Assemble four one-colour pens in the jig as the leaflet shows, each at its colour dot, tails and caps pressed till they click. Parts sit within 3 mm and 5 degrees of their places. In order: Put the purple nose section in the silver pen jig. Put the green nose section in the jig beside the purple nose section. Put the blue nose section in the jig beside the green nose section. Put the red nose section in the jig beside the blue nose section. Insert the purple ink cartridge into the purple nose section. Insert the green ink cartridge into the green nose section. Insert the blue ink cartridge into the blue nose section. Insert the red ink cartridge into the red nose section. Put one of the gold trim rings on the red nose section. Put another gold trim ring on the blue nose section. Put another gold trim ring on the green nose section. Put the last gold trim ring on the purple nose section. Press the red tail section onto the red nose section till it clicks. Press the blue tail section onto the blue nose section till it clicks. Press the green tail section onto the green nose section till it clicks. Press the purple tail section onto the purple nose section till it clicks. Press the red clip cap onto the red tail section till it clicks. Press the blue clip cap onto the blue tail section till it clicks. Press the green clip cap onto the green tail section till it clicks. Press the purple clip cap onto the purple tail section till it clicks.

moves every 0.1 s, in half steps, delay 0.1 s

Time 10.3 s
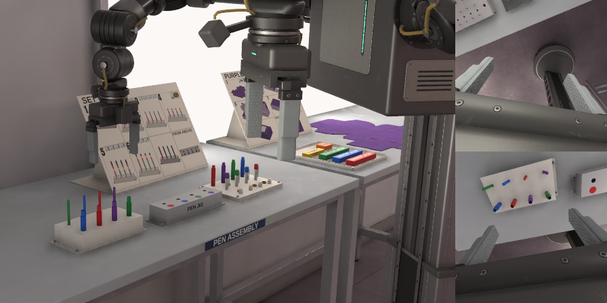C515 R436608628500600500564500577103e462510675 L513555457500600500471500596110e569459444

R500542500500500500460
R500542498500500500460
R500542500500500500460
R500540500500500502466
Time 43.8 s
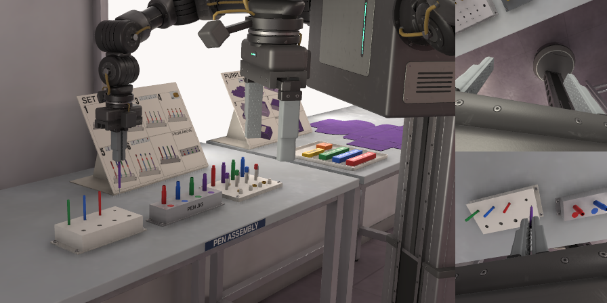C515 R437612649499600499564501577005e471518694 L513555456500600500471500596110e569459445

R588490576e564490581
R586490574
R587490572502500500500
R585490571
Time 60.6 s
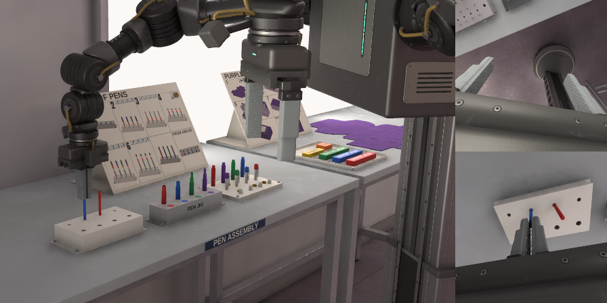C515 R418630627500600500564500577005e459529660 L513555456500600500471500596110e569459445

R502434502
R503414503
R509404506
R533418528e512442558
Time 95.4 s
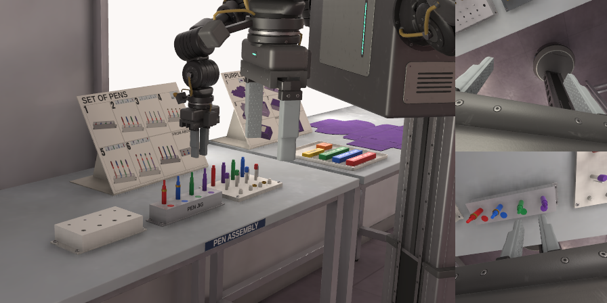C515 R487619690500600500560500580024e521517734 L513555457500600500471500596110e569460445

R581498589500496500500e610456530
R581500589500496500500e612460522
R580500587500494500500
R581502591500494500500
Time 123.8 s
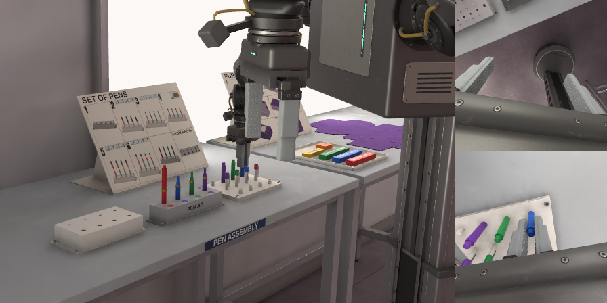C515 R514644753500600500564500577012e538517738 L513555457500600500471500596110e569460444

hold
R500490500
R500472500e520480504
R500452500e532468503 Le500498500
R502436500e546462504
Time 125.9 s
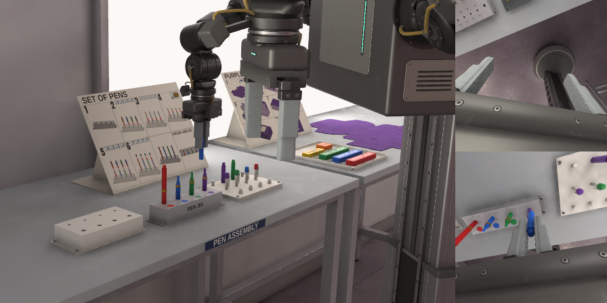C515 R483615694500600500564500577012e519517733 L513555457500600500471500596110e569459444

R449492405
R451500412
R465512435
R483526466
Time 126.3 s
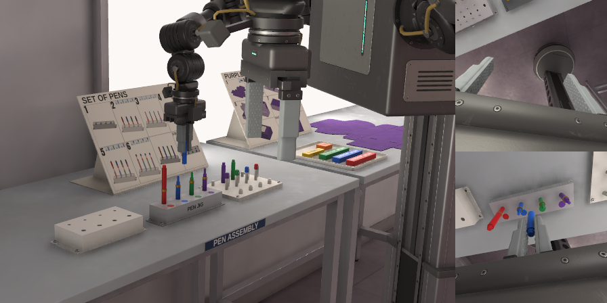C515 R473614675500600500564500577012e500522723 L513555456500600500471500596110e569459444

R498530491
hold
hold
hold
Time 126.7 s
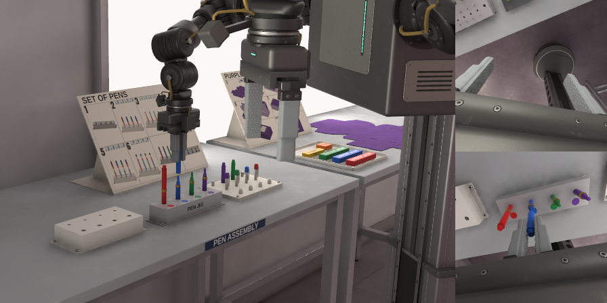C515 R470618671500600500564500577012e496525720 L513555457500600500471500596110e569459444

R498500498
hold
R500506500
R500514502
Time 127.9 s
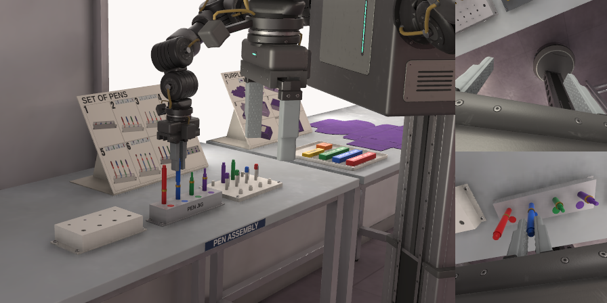C515 R470625671500600500564500577012e495528719 L513555456500600500471500596110e569459444

R500512500
R500514500e496500499
Re496498499
hold
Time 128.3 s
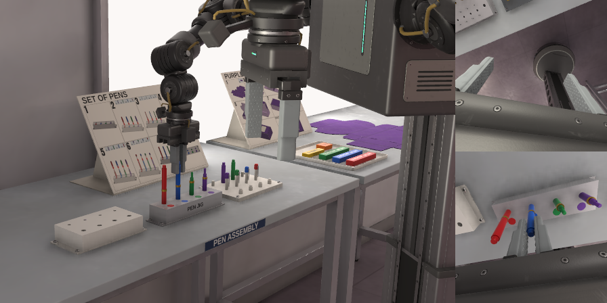C515 R470626671500600500564500577012e494528718 L513555456500600500471500596110e569460444

R500506500498498500500
hold
hold
hold
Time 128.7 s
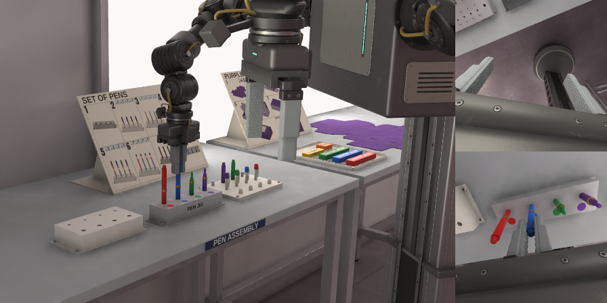C515 R470626671500600500563500577012e495528719 L513555456500600500471500596110e569460444

R500502500500500500515
R500496500
R500480500
R500458500
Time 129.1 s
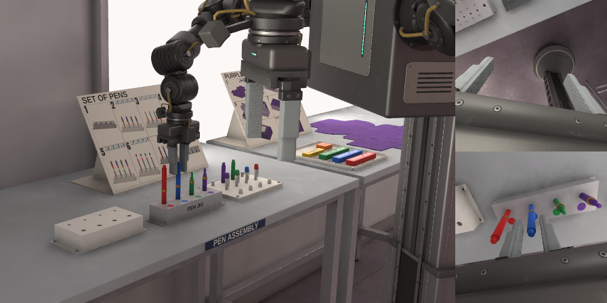C515 R470625671500600500563500577027e495527719 L513555457500600500471500596110e569460444

R502430500
R507414508
R520430539
R537458573
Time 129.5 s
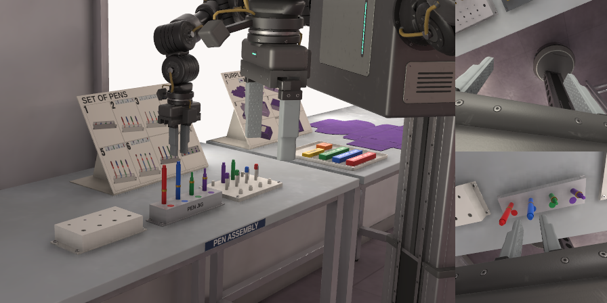C515 R471611674499600500563501577027e500521723 L513555456500600500471500596110e569460444

R549484596
R551496603
R553500604
R553500604
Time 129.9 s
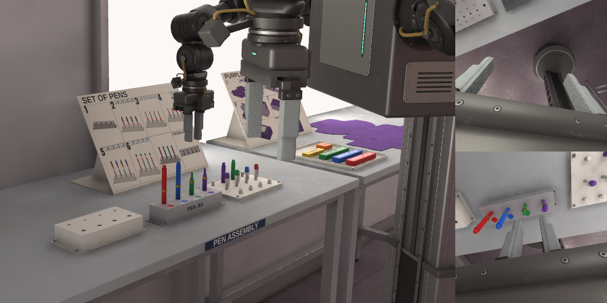C515 R480609691500600499563501577027e515518731 L513555457500600500471500596110e569460444

R552498601e602478530
R552500601e600482521
R552500601
R551500603
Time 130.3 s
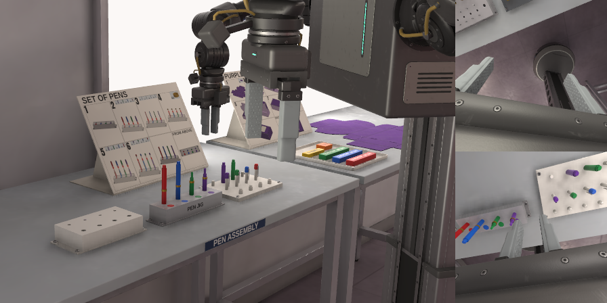C515 R492609714500600499563501577027e540512738 L513555456500600500471500596110e569460444

R551500603
R550502601
R548514598e555492500
R546532590
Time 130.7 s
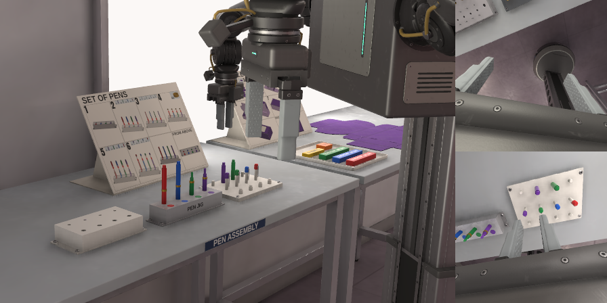C515 R501609732500600499563501577027e551508739 L513555457500600500471500596110e569460445

R535562567
R520588541
R506602518502500500500
R499598504
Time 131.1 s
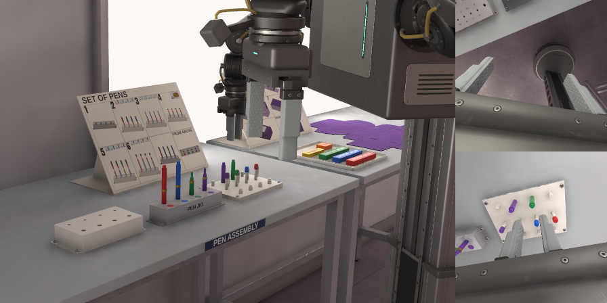C515 R507623744500600499563501577027e553510739 L513555457500600500471500596110e569460445

R498584498
R500568498e436520494
R502552500e440512493
R502540500e446508493
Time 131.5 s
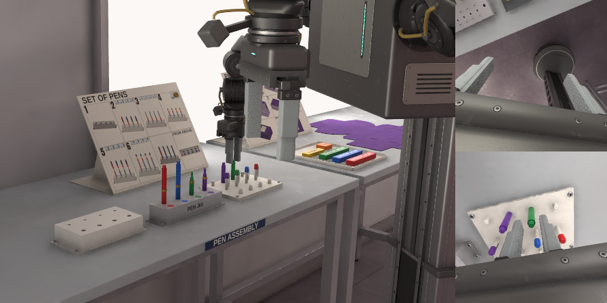C515 R507640744500600500563500577027e537516738 L513555456500600500471500596110e569460445

R500526498
hold
hold
hold
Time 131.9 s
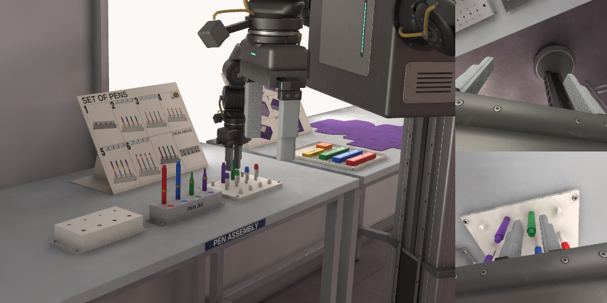C515 R507644744500600500564500577027e533517737 L513555457500600500471500596110e569460444

R502498500500500500474
hold
hold
hold
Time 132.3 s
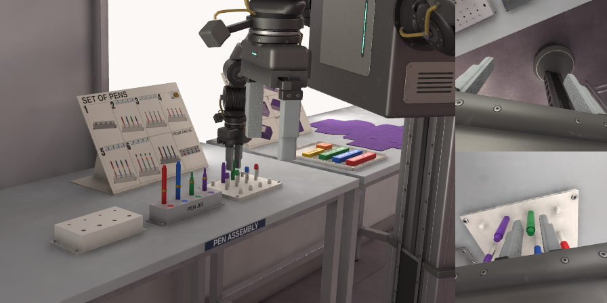C515 R507643744500600500563500577027e533517737 L513555457500600500471500596110e569460444

hold
hold
hold
hold
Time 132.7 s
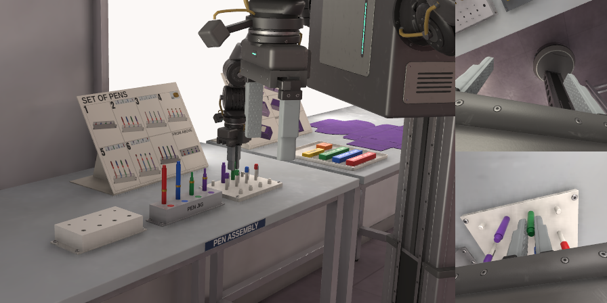C515 R507643744500600500564500577012e533517737 L513555457500600500471500596110e569460444

R498496500
R500480500
R500460500e530478504 Le500500500
R500438498
R497426493
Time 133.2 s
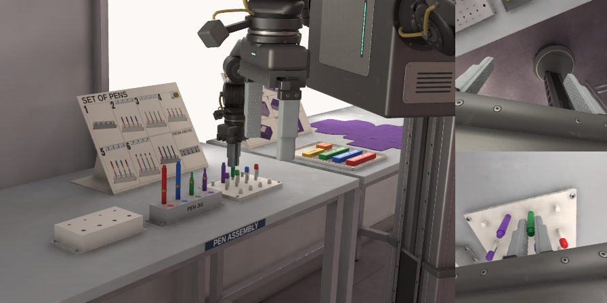C515 R507638744500600500564500577012e539513738 L513555457500600500471500596110e569460444

R485428466
R472442433
R459462407
R451474395
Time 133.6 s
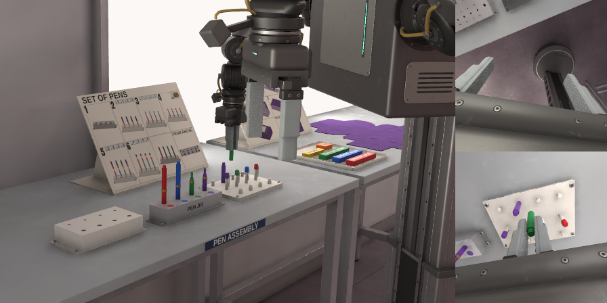C515 R504626738499600500564500577012e544509738 L513555457500600500471500596110e569460445

R448480391
R451482393
R453482394
R452482391
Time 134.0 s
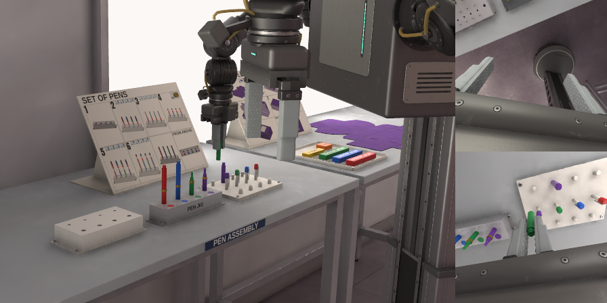C515 R495621717500600500564500577012e536511738 L513555456500600500471500596110e569460445

R452482391
R450480391
R452482398
R457486405
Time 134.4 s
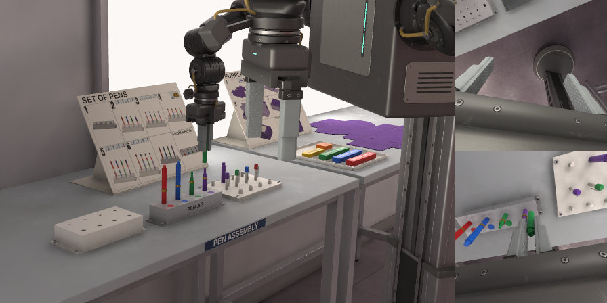C515 R484617693500600500564500577012e516519732 L513555457500600500471500596110e569460445

R471502434
R485516464
R496518489
hold
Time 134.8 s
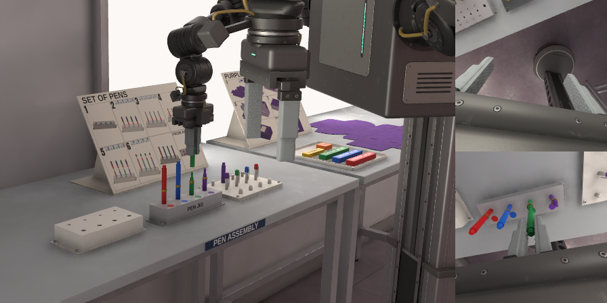C515 R479618681500600500564500577012e507523727 L513555456500600500471500596110e569460445

hold
hold
hold
R500506498e495498497
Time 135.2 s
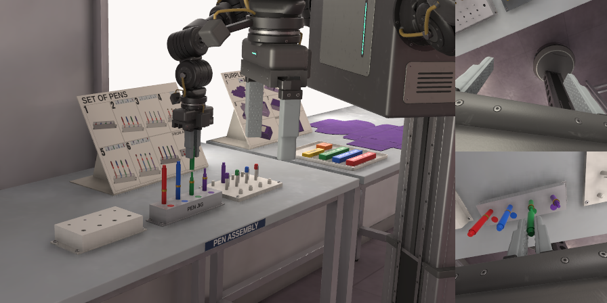C515 R479618681500600500564500577012e507523727 L513555457500600500471500596110e569460444

R500514500e491498494
R500518500
R502520502
R500518500
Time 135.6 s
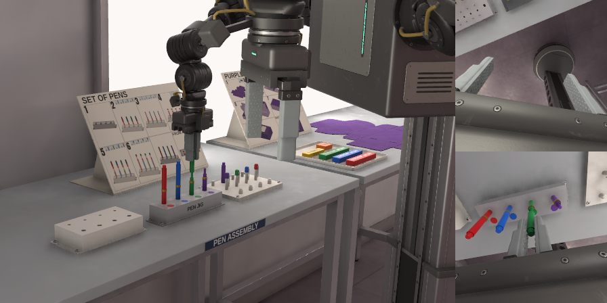C515 R479621681500600500563500577012e506523727 L513555456500600500471500596110e569460444

R500514500
R498510498
R500508500
R500508500
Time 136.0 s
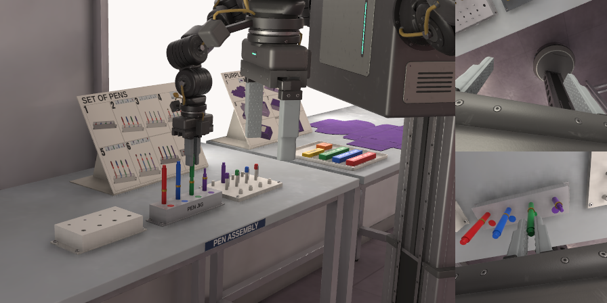C515 R479624681500600500564500577012e505523726 L513555457500600500471500596110e569460444

R502510500
R500512500
R500514500
R500510500
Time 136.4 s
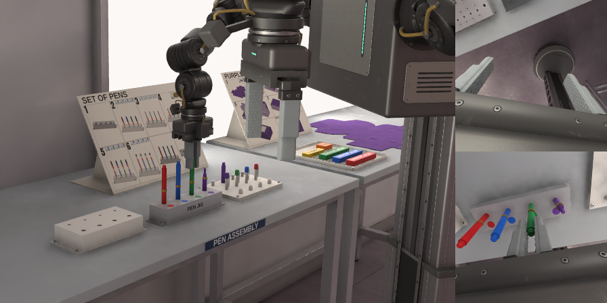C515 R479626681500600500563500577012e505524726 L513555457500600500471500596110e569460444

hold
hold
hold
R500504500500500498515
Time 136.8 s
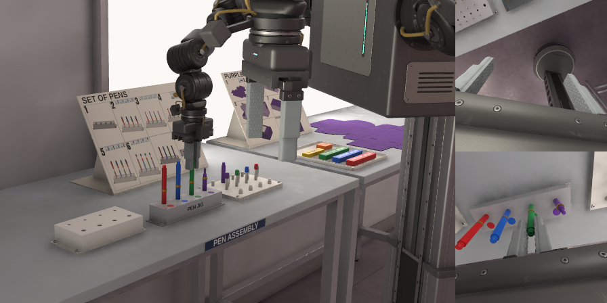C515 R479626681500600500564500577012e504524726 L513555456500600500471500596110e569460444

R500496500
R502480500
R500458500
R502430502
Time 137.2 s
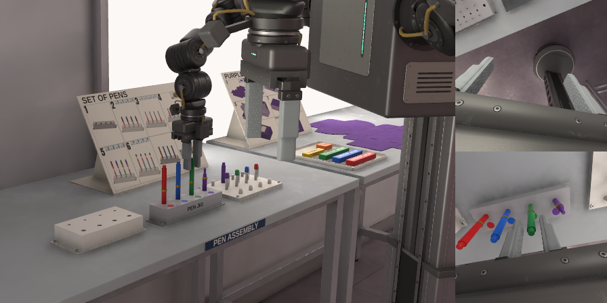C515 R479624681500600501564499577027e505523726 L512555457500600500471500596110e569460444

R504416509
R516430540
R529460574500500500500
R540484599
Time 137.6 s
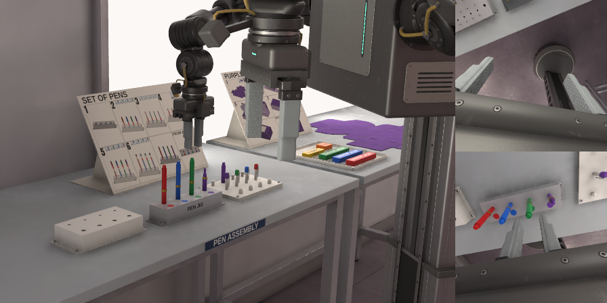C515 R480610686500600501564499577027e516518732 L513555456500600500471500596110e569460444

R542494609
R544500610
R543500605e594482520
R543500605
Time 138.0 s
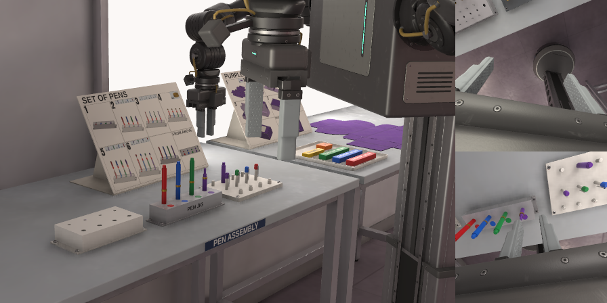C515 R489609707500600500563500577027e536512738 L513555457500600500471500596110e569460444

R541502605
R539514603
R535532593
R526564569e510506502
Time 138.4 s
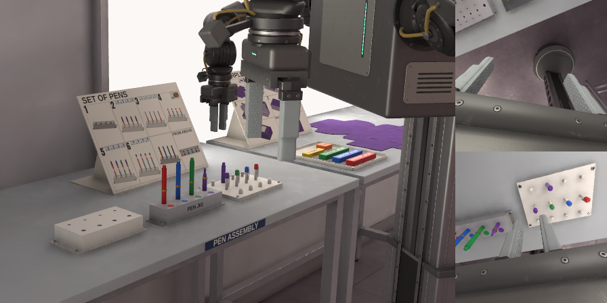C515 R496610725500600500563500577027e546510739 L513555456500600500471500596110e569460444

R516590540e479522502
R504602517e451528498
R499598504
R498582498
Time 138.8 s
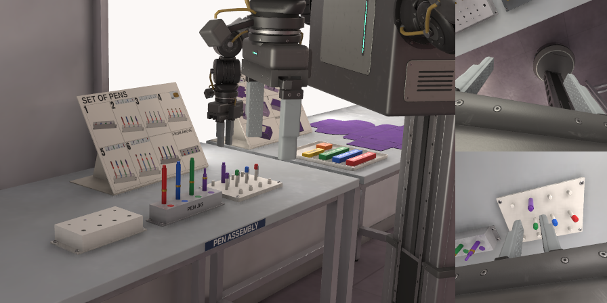C515 R500628736500600500563500577027e540514738 L513555457500600500471500596110e569460444

R498566498
R502552500e449512491
R502542500e453510492
R502526498
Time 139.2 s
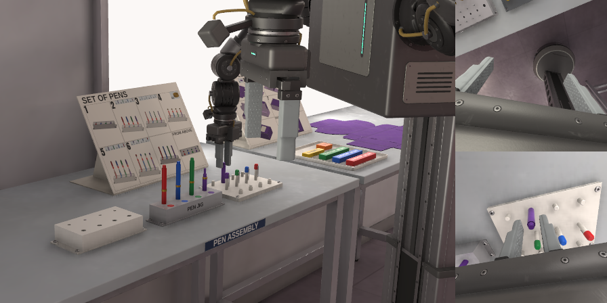C515 R500641736500600500564500577027e529517736 L513555457500600500471500596110e569460444

hold
hold
hold
hold
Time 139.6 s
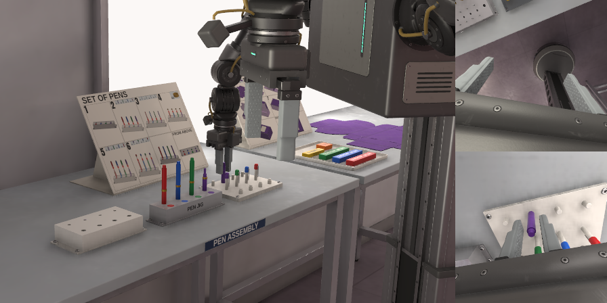C515 R500644735500600500564500577027e528518736 L513555457500600500471500596110e569460444

R500500500500500500474
hold
hold
hold
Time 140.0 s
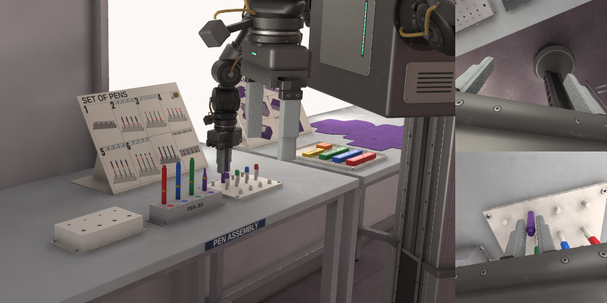C515 R500644735500600500564500577012e528518736 L513555457500600500471500596110e569460444

hold
hold
R500488500
R500470500
R500446500
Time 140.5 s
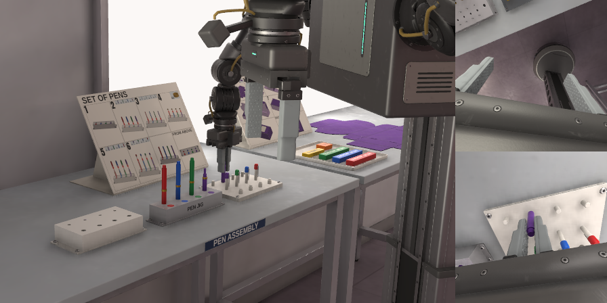C515 R499641735500600501564500577012e530516736 L513555457500600500471500596110e569460444

R500428498
R496422479498500500500
R485432446
R474446413
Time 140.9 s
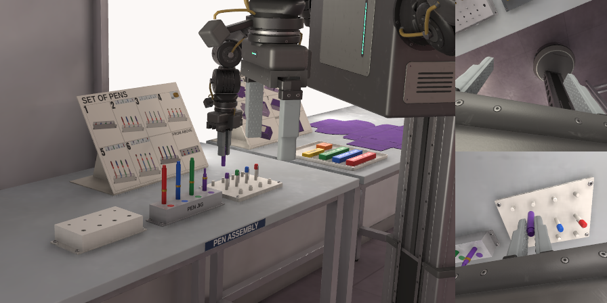C515 R499627731499600500564500577012e539511738 L513555457500600500471500596110e569460444

R468460393
R467470389
R465472386
R469472389
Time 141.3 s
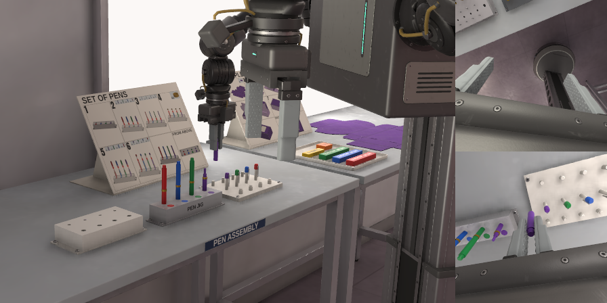C515 R492619709500600500564500577012e532513737 L513555456500600500471500596110e569460444

R470474393
R475486415
R485508448
R493518474
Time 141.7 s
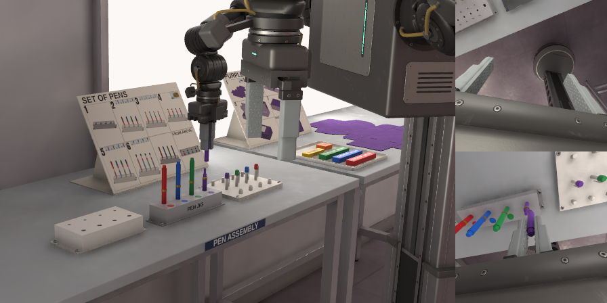C515 R487616693500600500564500577012e522516734 L513555456500600500471500596110e569460444

hold
hold
hold
hold
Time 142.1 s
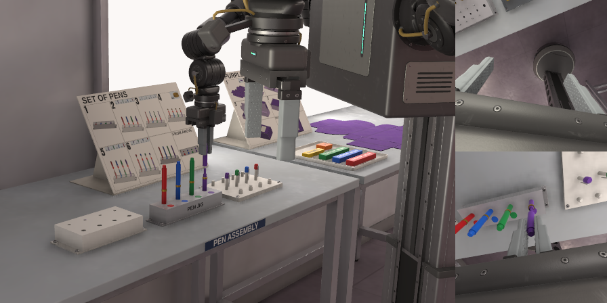C515 R487618691500600500564500577012e519518733 L513555457500600500471500596110e569460444

R500506500
R500514500502500500500
R500520500
R500522500
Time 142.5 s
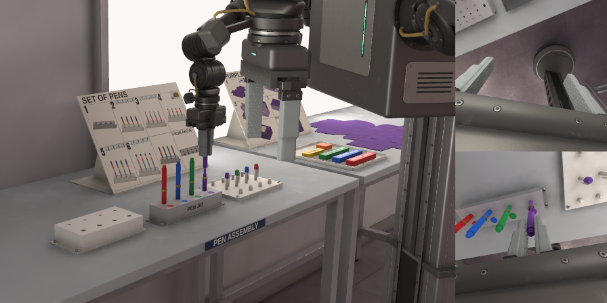C515 R487620691500600500564500577012e518518733 L513555456500600500471500596110e569460444

R502518500
R500514500
R500510500
R500508500
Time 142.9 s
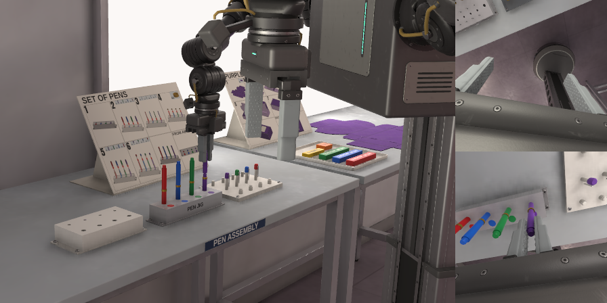C515 R487624691500600501564500577012e516520732 L513555457500600500471500596110e569460444

R500508500
R500510500
R500512500
R500514500
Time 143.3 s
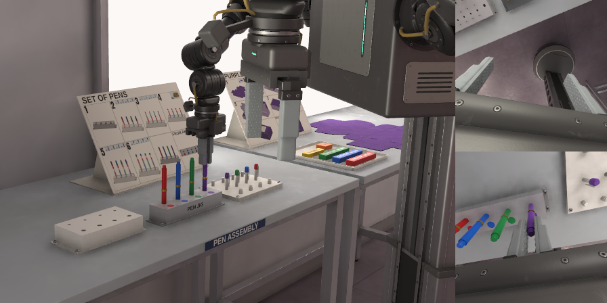C515 R487626691500600501564500577012e516520732 L513555457500600500471500596110e569460444

hold
hold
hold
hold
R500504500498500500515
